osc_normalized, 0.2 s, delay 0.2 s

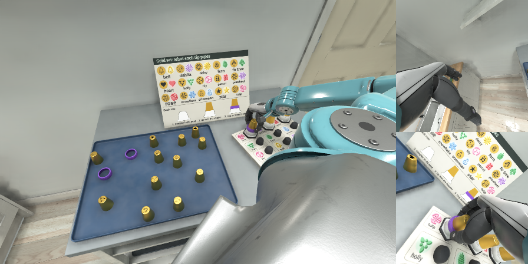R 255 -628 885, 0 0 -100, 84 -54 0, 37, tips 16 18 124, 22 71 125, 4 69 125. L 520 226 1427, 0 0 -100, -100 0 0, 96, tips 15 12 123, 21 -106 124, 4 -106 125. Base. Head -52 46. Camera 105 -63 1403, 43 -55 -72, -79 -62 0

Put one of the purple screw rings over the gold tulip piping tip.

[-0.002, 0.001, 0.002, -0.002, -0.001, -0.230, 0.53, 0.000, 0.000, 0.000, 0.000, 0.000, 0.000, 0.000, 0.000, 0.000, 0.000, 0.000, 0.000, 0.000, 0.000, 0.000, -1.00, 0.000, 0.000, 0.000, 0.000, 0.000, 0.000, 0.000, 0.000, 0.000, 0.000, 0.000, 0.000, 0.000, 0.000]
